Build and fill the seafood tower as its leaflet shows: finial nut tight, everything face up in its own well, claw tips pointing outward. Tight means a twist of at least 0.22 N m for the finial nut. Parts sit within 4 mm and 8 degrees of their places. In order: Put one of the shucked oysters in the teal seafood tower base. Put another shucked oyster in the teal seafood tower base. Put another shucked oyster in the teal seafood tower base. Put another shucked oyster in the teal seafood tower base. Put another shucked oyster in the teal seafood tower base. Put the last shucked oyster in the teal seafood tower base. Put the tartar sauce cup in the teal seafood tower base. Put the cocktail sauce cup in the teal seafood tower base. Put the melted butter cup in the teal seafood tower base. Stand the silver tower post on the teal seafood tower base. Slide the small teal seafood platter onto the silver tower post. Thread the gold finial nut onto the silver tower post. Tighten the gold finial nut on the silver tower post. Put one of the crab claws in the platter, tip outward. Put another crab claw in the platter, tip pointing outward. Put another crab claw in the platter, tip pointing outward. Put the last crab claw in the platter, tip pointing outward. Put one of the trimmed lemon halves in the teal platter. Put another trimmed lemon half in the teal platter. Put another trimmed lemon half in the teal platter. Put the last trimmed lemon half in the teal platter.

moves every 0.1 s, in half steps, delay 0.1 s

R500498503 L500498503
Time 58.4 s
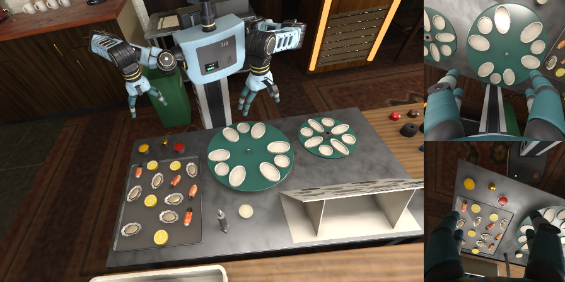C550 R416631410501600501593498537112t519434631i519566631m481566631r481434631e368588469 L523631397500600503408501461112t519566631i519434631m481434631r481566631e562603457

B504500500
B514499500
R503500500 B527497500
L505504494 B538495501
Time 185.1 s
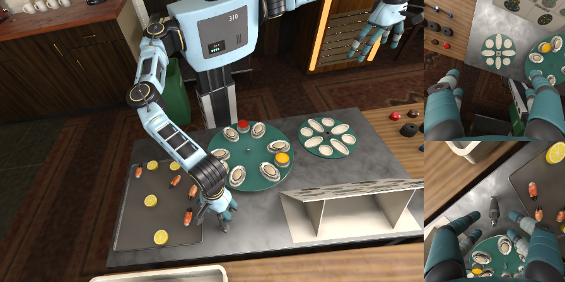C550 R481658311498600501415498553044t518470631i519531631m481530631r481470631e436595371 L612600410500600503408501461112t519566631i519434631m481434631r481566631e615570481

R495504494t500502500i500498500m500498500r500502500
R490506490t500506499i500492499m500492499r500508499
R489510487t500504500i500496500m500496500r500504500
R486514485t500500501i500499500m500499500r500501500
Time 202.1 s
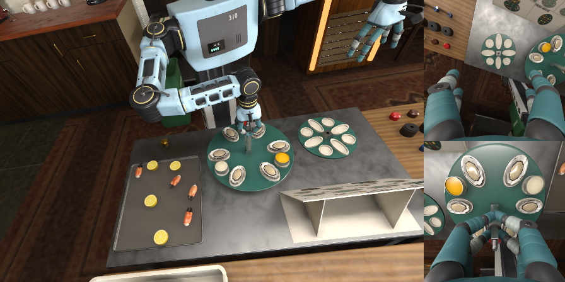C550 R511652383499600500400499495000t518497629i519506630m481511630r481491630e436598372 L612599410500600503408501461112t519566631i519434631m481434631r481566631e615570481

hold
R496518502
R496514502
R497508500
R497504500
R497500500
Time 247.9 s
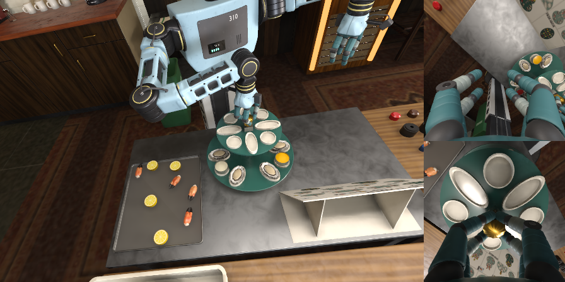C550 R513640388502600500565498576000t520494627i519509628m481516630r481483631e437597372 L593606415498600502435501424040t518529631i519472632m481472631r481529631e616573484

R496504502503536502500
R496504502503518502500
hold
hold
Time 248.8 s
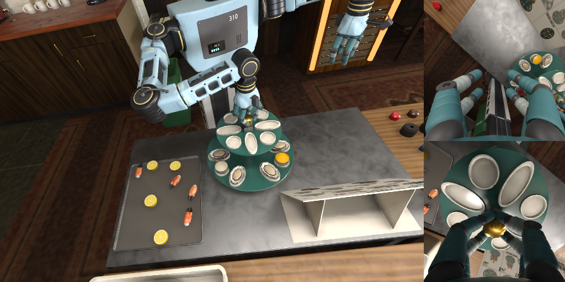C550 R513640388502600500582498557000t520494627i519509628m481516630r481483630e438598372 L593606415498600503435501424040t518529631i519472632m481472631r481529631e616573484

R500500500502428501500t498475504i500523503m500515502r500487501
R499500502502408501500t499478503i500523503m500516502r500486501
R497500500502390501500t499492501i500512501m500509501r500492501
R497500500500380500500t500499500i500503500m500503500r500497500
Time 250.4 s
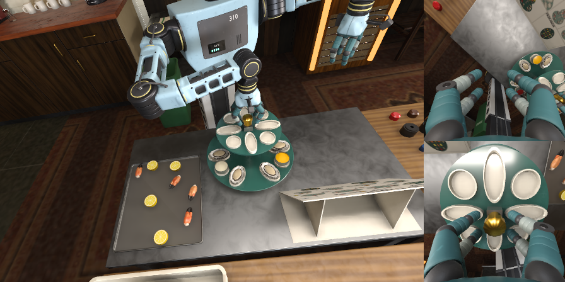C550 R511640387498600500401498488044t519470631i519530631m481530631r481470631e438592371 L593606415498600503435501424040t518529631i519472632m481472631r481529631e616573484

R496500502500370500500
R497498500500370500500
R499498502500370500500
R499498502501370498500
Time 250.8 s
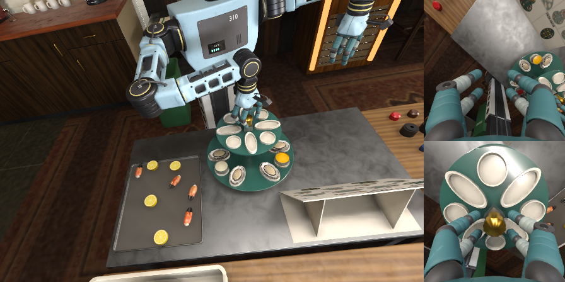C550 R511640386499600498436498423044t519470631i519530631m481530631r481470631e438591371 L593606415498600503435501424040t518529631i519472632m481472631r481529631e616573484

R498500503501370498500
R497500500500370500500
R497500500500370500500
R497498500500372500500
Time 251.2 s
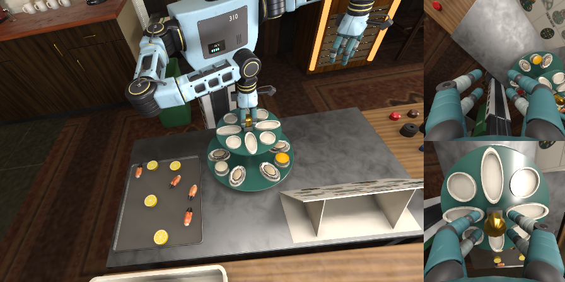C550 R512640386500600498506498400044t519470631i519530631m481530631r481470631e437590370 L593606415498600503435501424040t518529631i519472632m481472631r481529631e616573484

R497498500500372500500
R497498500500372500500
R497500500500376500500
R499500502500384500500
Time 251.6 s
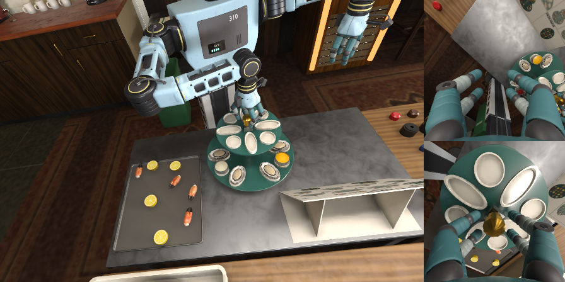C550 R513640386501600499572498431044t519470631i519530631m481530631r481470631e437589370 L593606415498600503435501424040t518529631i519472632m481472631r481529631e616573484

R499500502500402500500
R499500502500422500500
R497500500500450500500
hold
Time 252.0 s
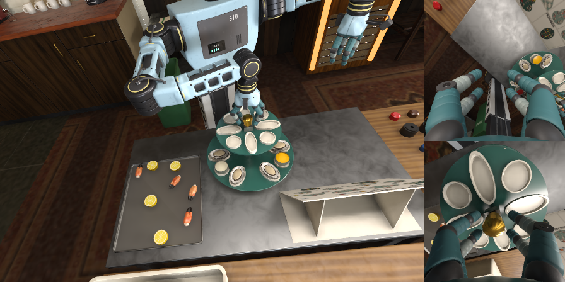C550 R514640386502600500598498479044t519470631i519530631m481530631r481470631e437588370 L593606415498600503435501424040t518529631i519472632m481472631r481529631e616573484

hold
Rt500506500i500495500m500495500r500505500
hold
Rt500506500i500495500m500495500r500505500
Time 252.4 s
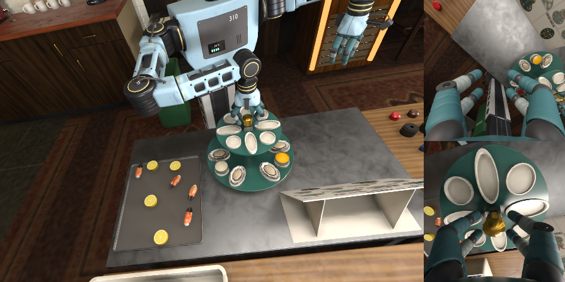C550 R513640386502600500599498486040t519472631i519528631m481528631r481471631e437588370 L593606415498600503435501424040t518529631i519472632m481472631r481529631e616573484

Rt500506500i500495500m500494500r500505500
Rt500506500i500495500m500494500r500506500
Rt500506500i500495500m500494500
Rt500506500i500495500m500494500r500505500
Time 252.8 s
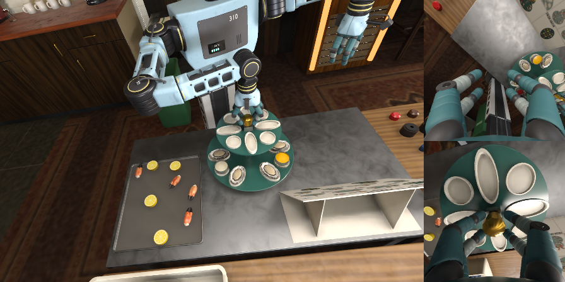C550 R513640386502600500599498486027t519480631i519523631m481522631r481477631e437588370 L593606415498600503435501424040t518529631i519472632m481472631r481529631e616573484

Rt500506500i500495500m500494500r500506500
Rt500500499i500495500m500494500
Ri500495500m500499500r500505500
Rt500503499i500499499m500498499r500502499
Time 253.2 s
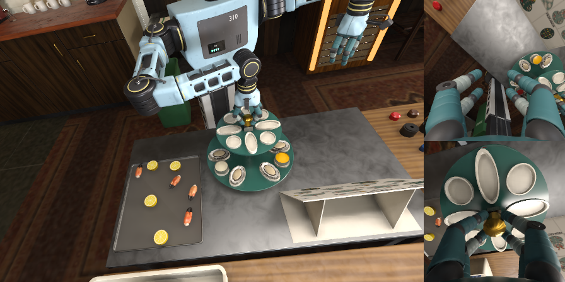C550 R513640386502600500599498486019t519482632i519518631m481517632r481482632e437588370 L593606415498600503435501424040t518529631i519472632m481472631r481529631e616573484

Rt500513496i500488495m500486494r500514494
Rt500521492i500476488m500474487r500526487
Rt500525488i500467481m500466480r500533481
Rt499522489
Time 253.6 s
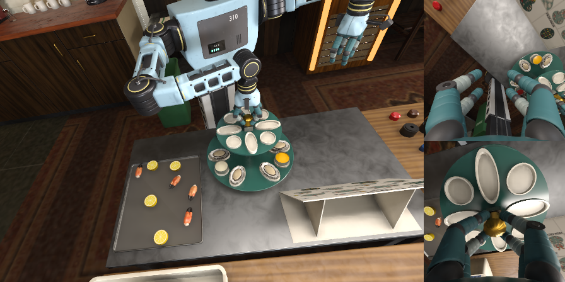C550 R513640386502600500599498486014t519486630i519516630m481515631r481485630e437588370 L593606415498600503435501424040t518529631i519472632m481472631r481529631e616573484

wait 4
R499496502
hold
hold
R498498503500514500500
R498498503500532500500e498494499
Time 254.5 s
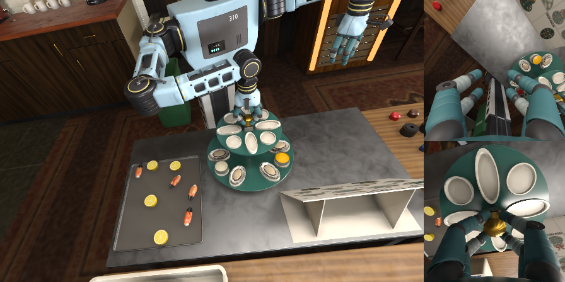C550 R514641386502600500599498485012t520487630i519516630m481514630r481486630e437588370 L593606415498600503435501424040t518529631i519472632m481472631r481529631e616573484

R498500503500552500500
R498500503500566500500
R498500503500578500500
R496500502500586500500
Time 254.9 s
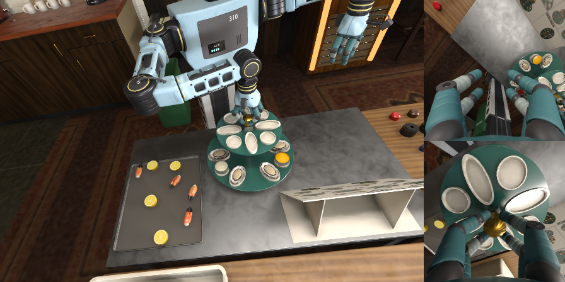C550 R513641386501600499590499457012t520487630i519516630m481514630r481486630e438588370 L593606415498600503435501424040t518529631i519472632m481472631r481529631e616573484

R497500500500590500500
R499500502500592500500
R499500502500594500500
R499500502500594500500
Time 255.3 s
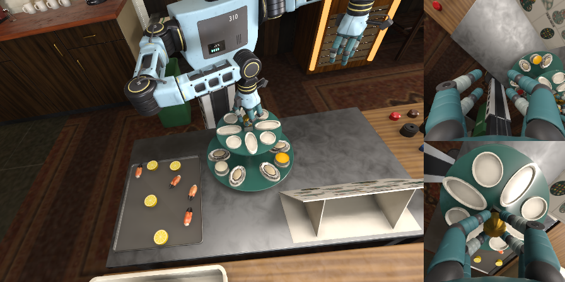C550 R513641386501600499557499418012t520487630i519516630m481514630r481486630e438588370 L593606415498600503435501424040t518529631i519472632m481472631r481529631e616573484

R497500500500592500500
R497500500498592499500
R499500502498592499500
R499500502498592499500
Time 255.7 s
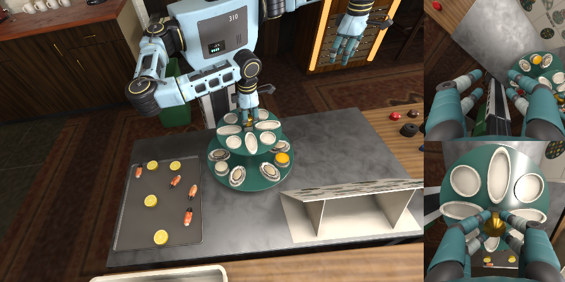C550 R512641385500600498506498400012t520487630i519516630m481514630r481486630e438589370 L593606415498600503435501424040t518529631i519472632m481472631r481529631e616573484

R499500502501592498500i501468481m501468481r501530482
R497500500501594498500
R497500500500594500500
R497500500500592500500
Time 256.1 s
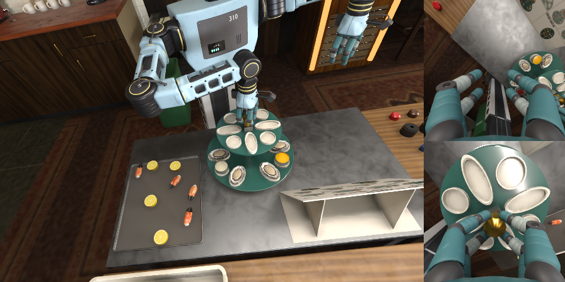C550 R511641386499600499454499411012t520487630i519515630m481514630r481486630e438590370 L593606415498600503435501424040t518529631i519472632m481472631r481529631e616573484

R499500502500588500500
R499500502500582500500
R497500500500570500500
R497500500498556499500
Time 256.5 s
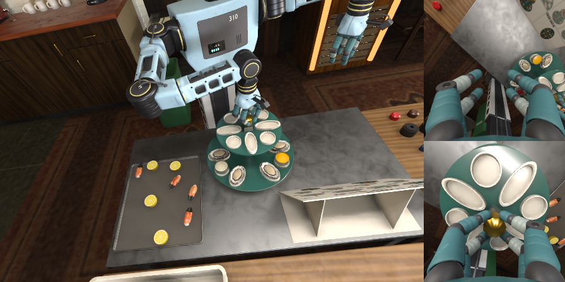C550 R511641386498600499417498445012t520487630i519515630m481514630r481486630e438591371 L593606415498600503435501424040t518529631i519472632m481472631r481529631e616573484

R497500500498536499500t498520490i501468481m501468481r501530482
Ri501468481m501468481r501530482
Ri501468481m501468481r501530482
Ri501468481m501468481r501530482
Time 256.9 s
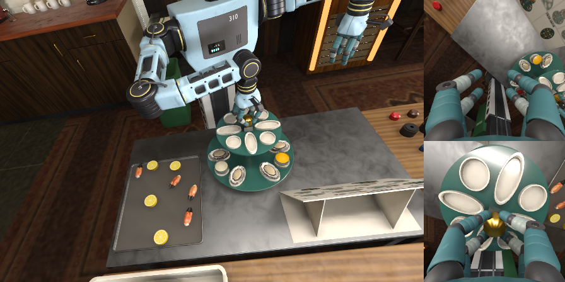C550 R511641387499600499407498463012t519487630i519515630m481514630r481486630e438592371 L593606415498600503435501424040t518529631i519472632m481472631r481529631e616573484

Ri501468481m501468481r501530482
Ri501468481m501468481r501530482
R499500502500508500500i501468481m501468481r501530482
R499500502500522500500i501468481m501468481r502530482
R498500503500542500500i502468481m502468481r502530482
R496500502500560500500i502468481m502468481r502530482
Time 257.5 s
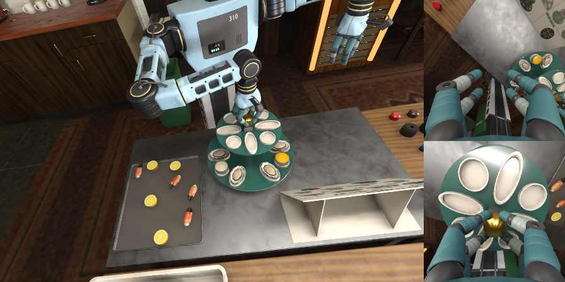C550 R511641387498600499406498467012t519487630i519515630m481514630r481486630e438592371 L593606415498600503435501424040t518529631i519472632m481472631r481529631e616573484

R496500502500574500500i502468481m502468481r502530482
R497500500500584500500i502468481m502468481r502530482
R497502500500588500500i502468481m502468481r502530482
R497502500500592500500i502468481m502468481r502530482
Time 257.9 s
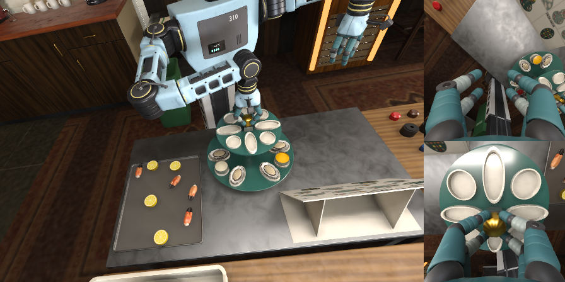C550 R511641387498600500400498505012t519487630i519515630m481514630r481486630e438593371 L593606415498600503435501424040t518529631i519472632m481472631r481529631e616573484

R499502502500592500500i502468481m502468481r502530482
R499502502500594500500i502468481m502468481r502530482
R499502502500594500500i502468481m502468481r502530482
R499502502500594500500i502468481m502468481r502530482
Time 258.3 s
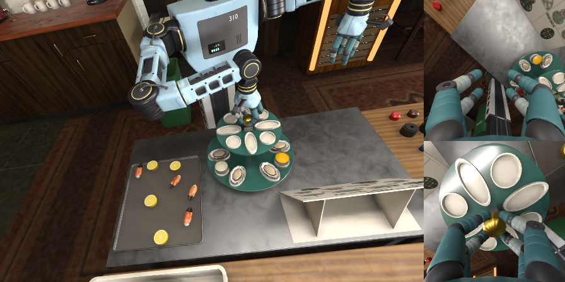C550 R511641388498600501417498556012t519487630i519515630m481514630r481486630e438594371 L593606415498600503435501424040t518529631i519472632m481472631r481529631e616573484

R498502503500594500500i502468481m502468481r502530482
R498502503500592500500i502468481m502468481r502530483
R498502503500590500500i502468481m502468480r502530482
R498502503500586500500i502468481m502468480r502530482
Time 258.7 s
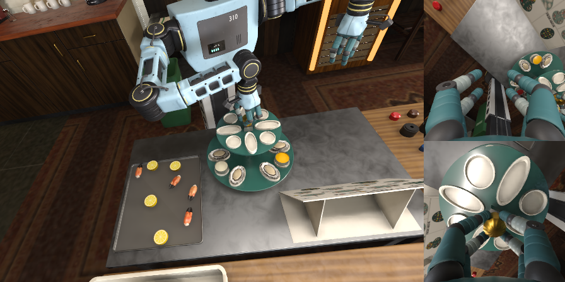C550 R512641388499600502458498591012t519487630i519515630m481514630r481486630e438595371 L593606415498600503435501424040t518529631i519472632m481472631r481529631e616573484

R498502503500578500500i502468481m502468481r502530482
R498502503500564500500i502468481m502468481r502530482
R499502502500546500500i502468481m502468481r502530482
R499502502500526500500i502468481m502468481r502530482
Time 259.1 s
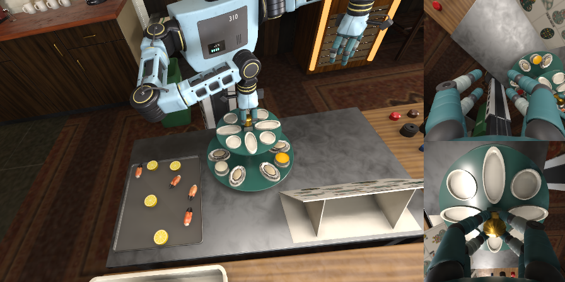C550 R512641388500600502503498600012t519487630i519515630m481514630r481486630e438597372 L593606415498600503435501424040t518529631i519472632m481472631r481529631e616573484

Rt498520491i502468481m502468481r502530482
Ri502468481m502468481r502530482
Ri502468481m502468481r502530482
Ri502468481m502468481r502530482
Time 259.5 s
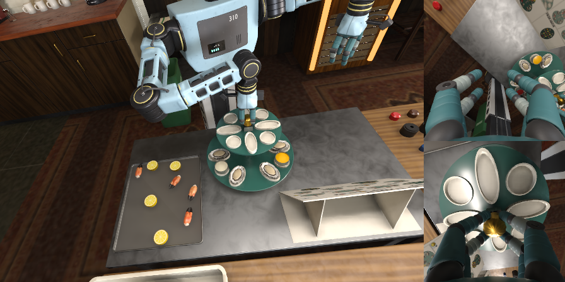C550 R513641388500600502515498599012t519487630i519515630m481514630r481486630e438597372 L593606415498600503435501424040t518529631i519472632m481472631r481529631e616573484

R498502503500502500500i502468481m502468481r502530482
R496502502500512500500i502468481m502468481r502530482
R497502500500526500500i502468481m502468481r502530482
R497502500500542500500i502468481m502468481r502530482
R499502502500556500500i502468481m502468481r502530482
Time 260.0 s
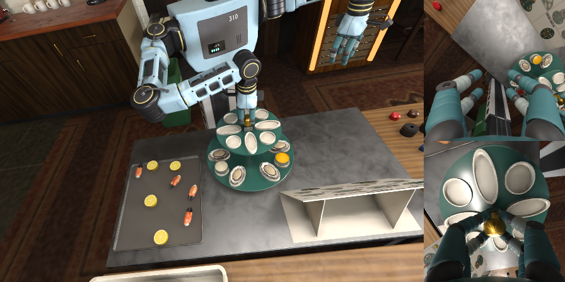C550 R513641388500600502524498597012t519487630i519515630m481514630r481486630e438597372 L593606415498600503435501424040t518529631i519472632m481472631r481529631e616573484

R498502503500568500500i502468481m502468481r502530482
R498502503500574500500i502468481m502468481r502530482e500502500
R498502503500576500500i502468481m502468481r502530482
R498502503500572500500i502468481m502468481r503530482
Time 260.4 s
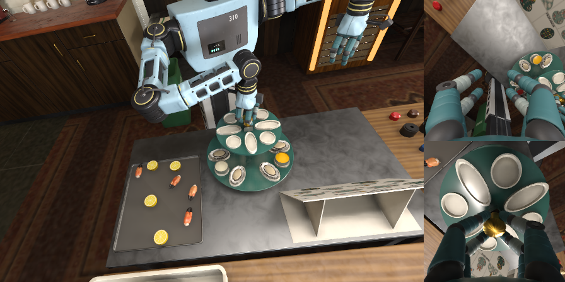C550 R513641388500600502554498584012t519487630i519515630m481514630r481486630e438598372 L593606415498600503435501424040t518529631i519472632m481472631r481529631e616574484

R498502503500560500500i503468481m503468481r503530482
R498502503500548500500i503468481m503468481r503530482
R498502503500530500500i503468481m503468481r503530482
Ri503468481m503468481r503530482
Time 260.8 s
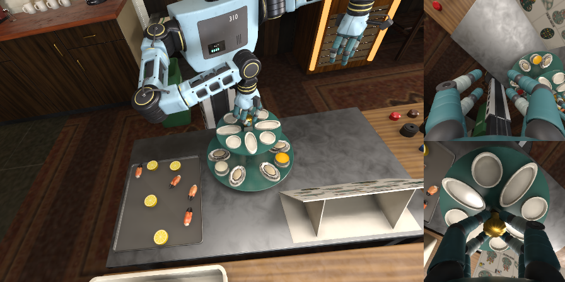C550 R513641388501600501581499558012t519487630i519515630m481514630r481486630e438598372 L593606415498600503435501424040t518529631i519472632m481472631r481529631e616574484

Ri503468481m503468481r503530482
Ri503468481m503468481r503530482
Ri503468481m503468481r503530482
Ri503468481m503468481r503530482
R499500502t499510496i502482492m502483492r502516493
R499498502t500499500i500499500m500499500r500499500
R499496502500488500500t500498500i500502500m500502500r500498500
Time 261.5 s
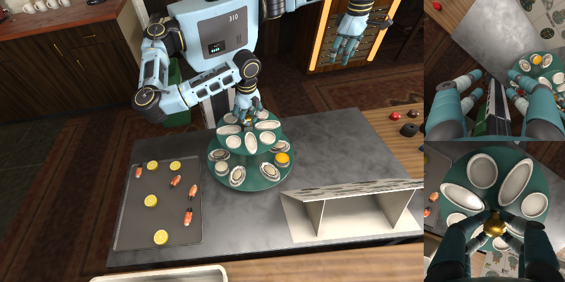C550 R513641388501600501585499553013t519487630i519515630m481514630r481486630e438599372 L593606415498600503435501424040t518529631i519472632m481472631r481529631e616574484

R498496503500468500500t500496500i500504500m500504500r500497500
R498498503500442500500t499489500i500511500m500511500r500491500
R499498502501416498500t499484500i500516500m500516500r500485500
R499498502501396498500t499486500i500512500r500484500
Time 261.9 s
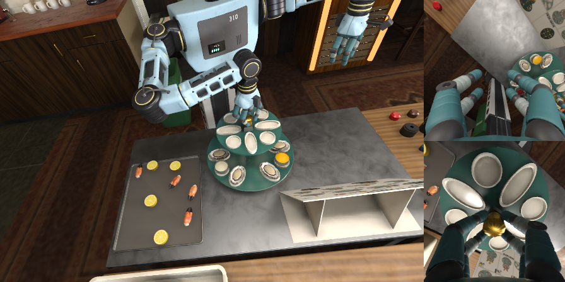C550 R513641388501600501576499565023t520481631i519520631m481519631r481480631e438598372 L593606415498600503435501424040t518529631i519472632m481472631r481529631e616574484

R497498500500382500500t499494500i500505500m500507500r500492500
R497498500498376499500r500499500
R497500500500372500500m500499500
R499500502500370500500t500501500
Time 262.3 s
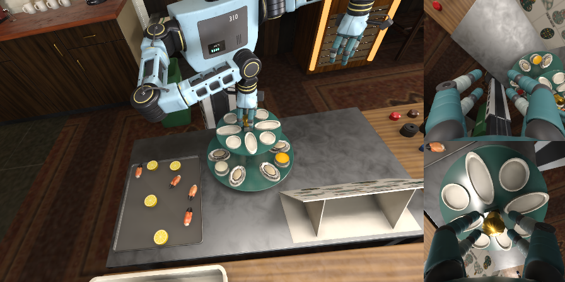C550 R513640388500600502522498598045t518469631i519531631m481531631r481468631e438596371 L593606415498600503435501424040t518529631i519472632m481472631r481529631e616574484

R499500502500368500500
R496498502500368500500
R496498502500368500500
R494500501500368500500
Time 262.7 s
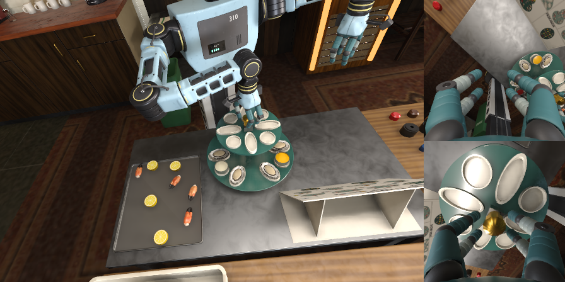C550 R512640388499600502449498586044t518470631i519530631m481530631r481470631e438595371 L593606415498600503435501424040t518529631i519472632m481472631r481529631e616574484

R497500500501370498500
R497500500501370498500
R497498500500370497500
R497498500498368499500
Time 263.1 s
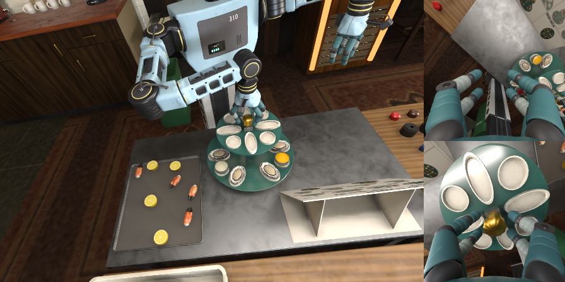C550 R511641388498600501404498526044t518470631i519530631m481530631r481470631e438593371 L593606415498600503435501424040t518529631i519472632m481472631r481529631e616574484

R497498500498368499500
R496500502500368500500
R496500502500368500500
R496500502500368500500
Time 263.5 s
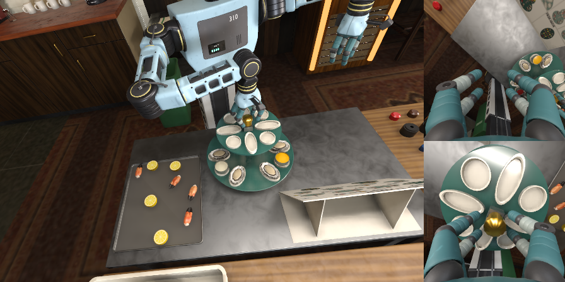C550 R511640387499600499412498452044t518470631i519530631m481530631r481470631e438592371 L593606415498600503435501424040t518529631i519472632m481472631r481529631e616574484

R497498500500370500500
R497498500500370500500
R499500502500370500500
R499500502500368500500
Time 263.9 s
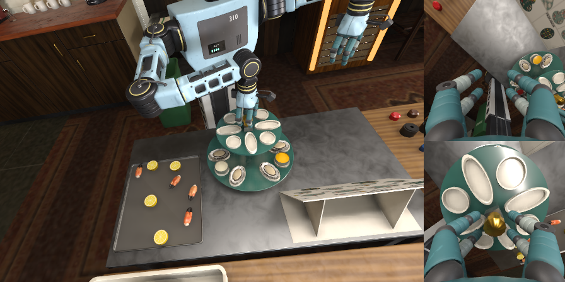C550 R511640386499600498470498405044t518470631i519530631m481530631r481470631e438591370 L593606415498600503435501424040t518529631i519472632m481472631r481529631e616574484

R497500500500368500500
R497498500500368500500
R496498502500370500500
R496498502500372500500e498488499
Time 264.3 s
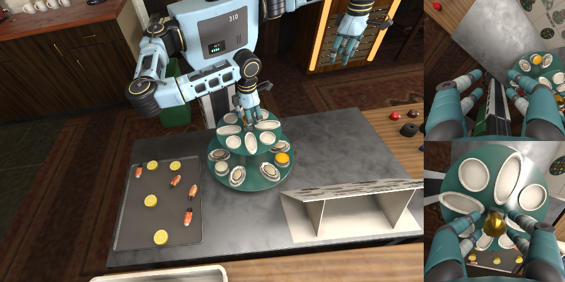C550 R512641386501600498544498410044t518470631i519530631m481530631r481470631e438590370 L593606415498600503435501424040t518529631i519472632m481472631r481529631e616574484

R496500502502378501500
R499500502502392501500
R499500502500410500500
R499498502500434500500
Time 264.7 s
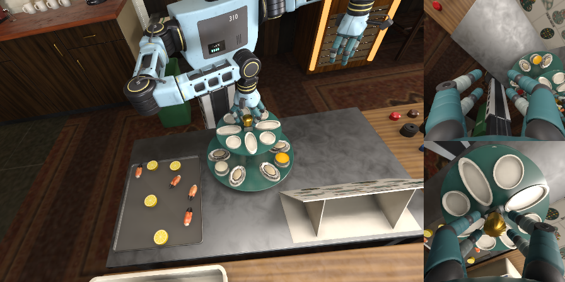C550 R513641386501600500592499461044t518470631i519530631m481530631r481470631e437588370 L593606415498600503435501424040t518529631i519472632m481472631r481529631e616573484

hold
R497498500500484500500
hold
Rt500505500i500496500m500495500r500505500
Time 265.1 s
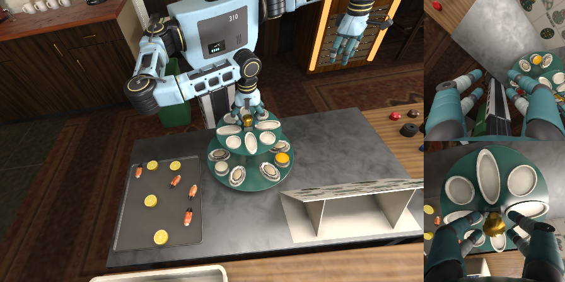C550 R513640387501600500599499489044t518470631i519530631m481530631r481470631e438588370 L593606415498600503435501424040t518529631i519472632m481472631r481529631e616573484

hold
Ri500496500
Rt500504500i500496500m500495500r500505500
Rt500504500i500496500m500495500r500505500
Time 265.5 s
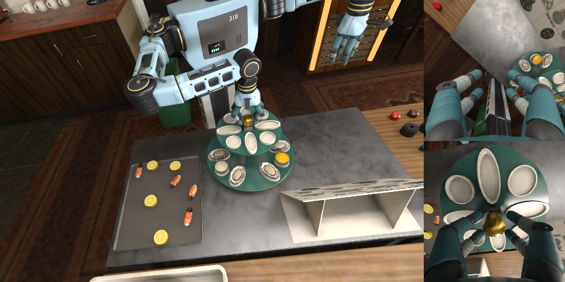C550 R513640387501600500599499489037t518474631i519527631m481526631r481474631e438588370 L593606415498600503435501424040t518529631i519472632m481472631r481529631e616573484

Rt500504500i500496500
Rt500504500i500496500m500496500r500505500
Rt500504500i500496500m500496500r500505500
Rt500504500i500496500m500496500
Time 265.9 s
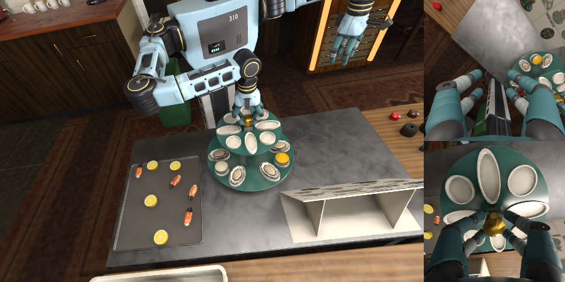C550 R513640387501600500599499489028t518479631i519523631m481521631r481479631e438588370 L593606415498600503435501424040t518529631i519472632m481472631r481529631e616573484

Rt500504500i500496500m500496500r500505500
Rt500504500i500496500m500496500r500499500
Rt500499500i500496500m500501500r500499500
Rt501500500i500501500m500499500r500501500
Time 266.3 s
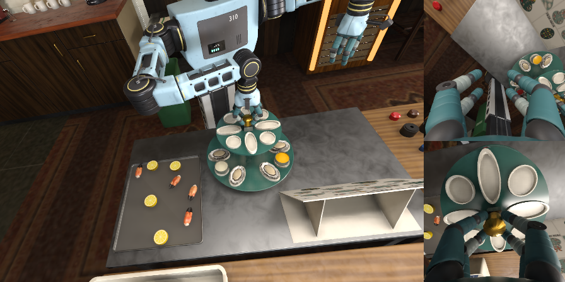C550 R513640387501600500599499489019t518483631i519518631m481518631r481481631e438588370 L593606415498600503435501424040t518529631i519472632m481472631r481529631e616573484

Rt500509497i500489496m500487495r500516495
Rt500517494i500479491m500476490r500526489
Rt500517493i500477490m500475489r500526488
Rt500514494i500478490r500523489
Ri500478489m500478489
